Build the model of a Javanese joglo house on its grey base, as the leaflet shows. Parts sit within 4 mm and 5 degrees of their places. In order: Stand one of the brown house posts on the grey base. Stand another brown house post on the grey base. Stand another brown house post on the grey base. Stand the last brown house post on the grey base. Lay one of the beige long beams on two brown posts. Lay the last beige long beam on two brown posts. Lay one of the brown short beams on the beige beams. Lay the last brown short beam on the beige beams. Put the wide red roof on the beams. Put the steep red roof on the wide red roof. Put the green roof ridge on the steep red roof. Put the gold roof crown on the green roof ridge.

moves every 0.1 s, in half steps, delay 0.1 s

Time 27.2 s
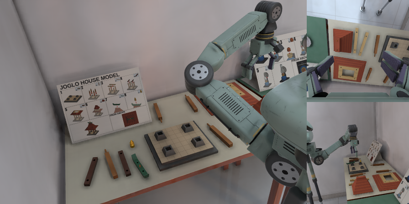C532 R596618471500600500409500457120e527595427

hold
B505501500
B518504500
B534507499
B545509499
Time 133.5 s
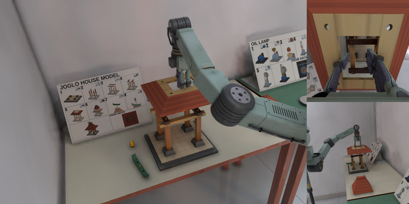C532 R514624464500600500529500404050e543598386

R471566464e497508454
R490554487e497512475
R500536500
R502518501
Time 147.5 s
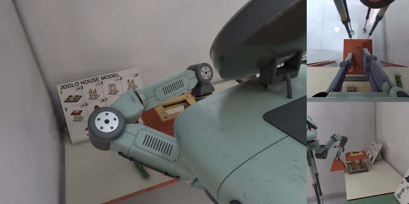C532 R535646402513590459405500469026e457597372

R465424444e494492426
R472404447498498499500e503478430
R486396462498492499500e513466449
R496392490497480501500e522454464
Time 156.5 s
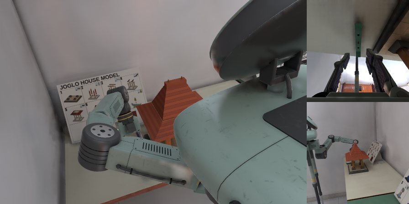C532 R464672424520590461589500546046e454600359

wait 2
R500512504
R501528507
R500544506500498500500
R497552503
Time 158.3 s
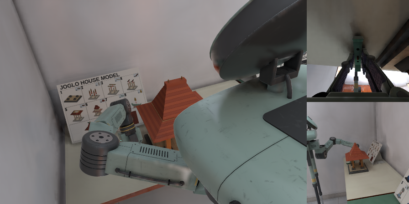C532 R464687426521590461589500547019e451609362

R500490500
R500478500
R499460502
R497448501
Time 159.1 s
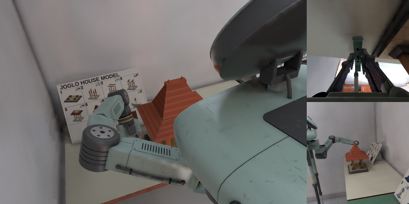C532 R464675426521590461589500547019e453603361

hold
hold
R488490508
R475474518500498500500
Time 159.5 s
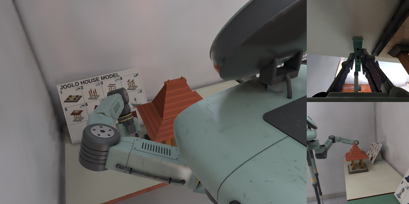C532 R464674426521590461589500547019e453602361

R465442533500492500500
R465412542500482500500
R485390535500468500500
R510382522499458502500
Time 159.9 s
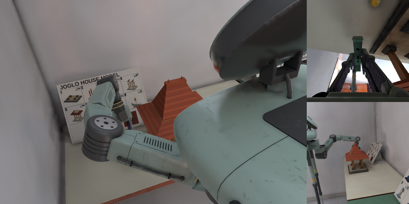C532 R457660433525590464583499555019e455599366

R532380511499450502500e520456484
R543382505498446499500e513466473
R548378500499442497500e511474468
R548374498499442497500e506486470
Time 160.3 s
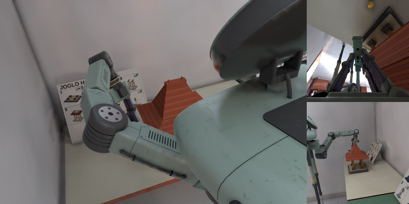C532 R464634436536590475557500582019e459590364

R545380501499444497500e500496478
R547380507498442499500e504492486
R558394518498444499500e505492498
R571404527499444497500e505494509
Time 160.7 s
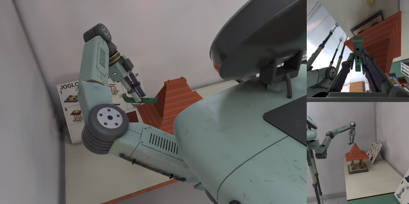C532 R474608437542590492519500598019e460587358

R586428544499444497500e502500522
R595454557501448498500e498508536
R599480563501460498500e497514549
R598496562501472498500e502510553
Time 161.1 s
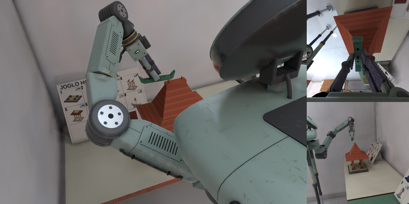C532 R492595446543590508481500598019e461586363

R577508549501484498500e506504544
R551512534e501510535
R525514519e494520526
R508514508e489522515
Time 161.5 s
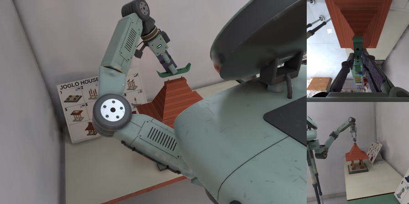C532 R507596456542590512471500596019e462588373

R499510502e493516506
hold
hold
hold
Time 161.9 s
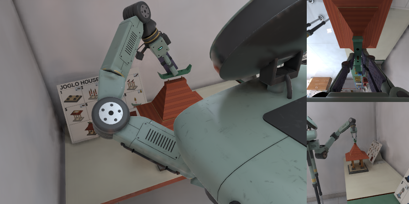C532 R507598456543590513472500596019e460591375

hold
R500502500
R501504498
R498508499
R496510498
R498514499
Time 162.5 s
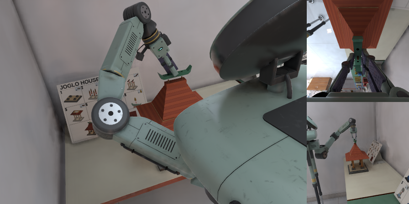C532 R507599456543590513471500596019e460591374

R502514501
R502514501
R502512501
R500510500
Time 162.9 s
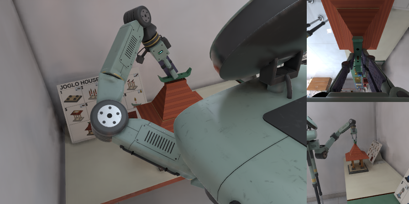C532 R507602456543590513471500596019e459593374

R501506498
hold
R500500500
hold
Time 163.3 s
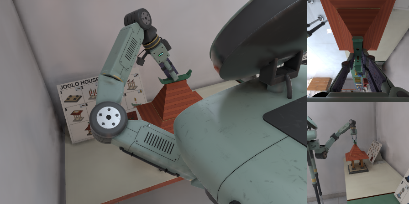C532 R507603456543590513472500596019e459593373

hold
hold
R500500500500500500521
hold
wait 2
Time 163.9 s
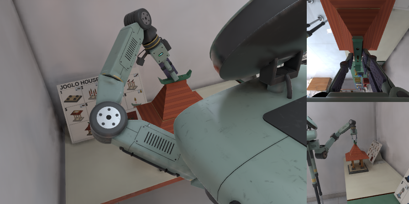C532 R507603456543590513472500596029e459593373

hold
hold
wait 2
R494490498
R489474495
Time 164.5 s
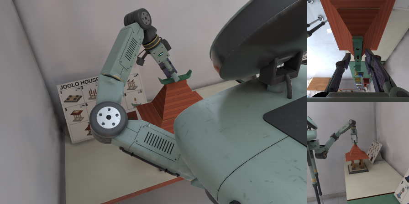C532 R507603456543590513472500596040e459593373

R482440492
R468414493499498502508
R434430498499494502500
R401466504500490500500
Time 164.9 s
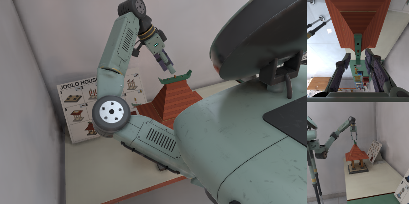C532 R502592455542590513471500596041e462588374

R380520506500484500500
R387564507500480500500
R403588503500478500500e463554463
R416600498499476502500e464560457
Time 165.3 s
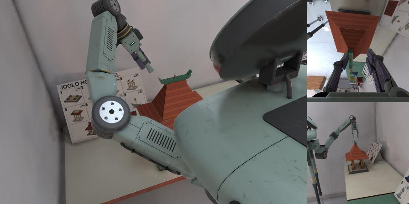C532 R480593456541589517461500592048e460590371

R425606499499476502500
R429608503499478502500
R436612502501478503500
R444618498502476501500
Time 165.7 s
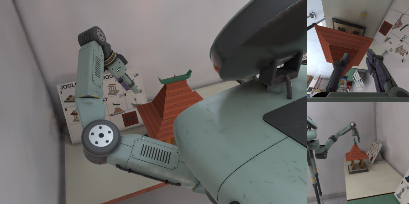C532 R463615456537590523446501584048e453602363

R460620496500476500500
R474624500500478500500
R487628505499480502500e487566469
R494624508499484502500
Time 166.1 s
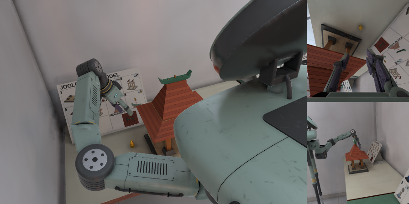C532 R454642456533590530433500574048e449615353

R499610508500490500500
R500592504500494500500
R502560501
R501530498
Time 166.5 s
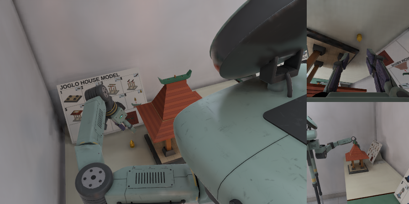C532 R454665457530590532427501568048e448627350

R501512498
R500504500
hold
hold
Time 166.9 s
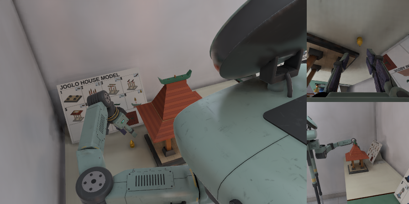C532 R454670457530590532426500568048e448629349

hold
R494512500
R489528500
R489550500502498501500
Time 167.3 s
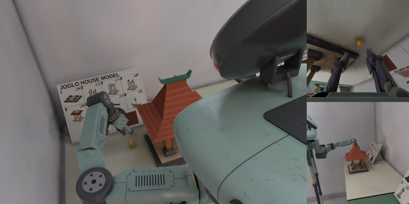C532 R453672457530590532426500568048e448630349

R490564498
R494560500
R497544501
R499526502
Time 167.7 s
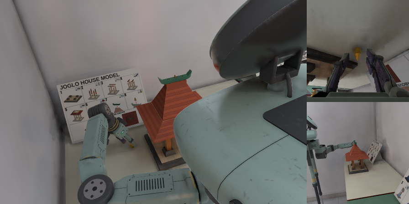C532 R451683457529590533426500567048e448636348

R500516500500500500470
R500508500
hold
R499500502
